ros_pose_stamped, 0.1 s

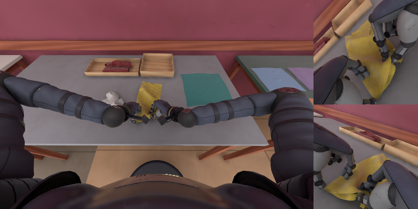R 414 27 35, 7 51 -86, 91 33 27, 0, tips 15 35 125, 23 48 125, 6 49 124, -10 43 56, -22 41 51. L 400 109 23, 3 -1 -100, -98 18 -3, 44, tips 15 -17 124, 23 -77 125, 7 -77 125, -10 -40 66, -21 -39 59. Base. Head 0 54. Camera 123 0 522, 58 0 -81, 0 -100 0
right_pose: {position: {x: 0.4137, y: 0.0274, z: 0.0352}, orientation: {x: -0.527, y: -0.807, z: -0.240, w: 0.114}}
right_gripper: {position: 0.0000}
right_thumb: {thumb_x: 0.0149, thumb_y: 0.0348, thumb_z: 0.1251}
right_index: {index_x: 0.0232, index_y: 0.0477, index_z: 0.1247}
right_middle: {middle_x: 0.0058, middle_y: 0.0489, middle_z: 0.1242}
right_ring: {ring_x: -0.0101, ring_y: 0.0432, ring_z: 0.0560}
right_little: {little_x: -0.0217, little_y: 0.0415, little_z: 0.0511}
left_pose: {position: {x: 0.3997, y: 0.1091, z: 0.0233}, orientation: {x: -0.642, y: 0.767, z: -0.011, w: 0.009}}
left_gripper: {position: 0.0445}
left_thumb: {thumb_x: 0.0147, thumb_y: -0.0171, thumb_z: 0.1245}
left_index: {index_x: 0.0234, index_y: -0.0766, index_z: 0.1254}
left_middle: {middle_x: 0.0066, middle_y: -0.0765, middle_z: 0.1252}
left_ring: {ring_x: -0.0099, ring_y: -0.0399, ring_z: 0.0659}
left_little: {little_x: -0.0211, little_y: -0.0387, little_z: 0.0593}
base: {forward: 0.0000, left: 0.0000, turn_left: 0.000}
head: {pan: -0.001, tilt: 0.950}

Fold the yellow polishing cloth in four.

right_pose: {position: {x: 0.4138, y: 0.0272, z: 0.0351}, orientation: {x: -0.527, y: -0.807, z: -0.240, w: 0.114}}
right_thumb: {thumb_x: 0.0163, thumb_y: 0.0496, thumb_z: 0.1204}
right_index: {index_x: 0.0223, index_y: 0.0439, index_z: 0.1230}
right_middle: {middle_x: 0.0055, middle_y: 0.0456, middle_z: 0.1225}
right_ring: {ring_x: -0.0100, ring_y: 0.0428, ring_z: 0.0559}
right_little: {little_x: -0.0211, little_y: 0.0406, little_z: 0.0518}
left_pose: {position: {x: 0.3978, y: 0.1061, z: 0.0182}, orientation: {x: -0.641, y: 0.767, z: -0.011, w: 0.008}}
left_thumb: {thumb_x: 0.0148, thumb_y: -0.0169, thumb_z: 0.1245}
left_index: {index_x: 0.0234, index_y: -0.0767, index_z: 0.1253}
left_middle: {middle_x: 0.0065, middle_y: -0.0763, middle_z: 0.1251}
left_ring: {ring_x: -0.0099, ring_y: -0.0400, ring_z: 0.0658}
left_little: {little_x: -0.0206, little_y: -0.0387, little_z: 0.0590}
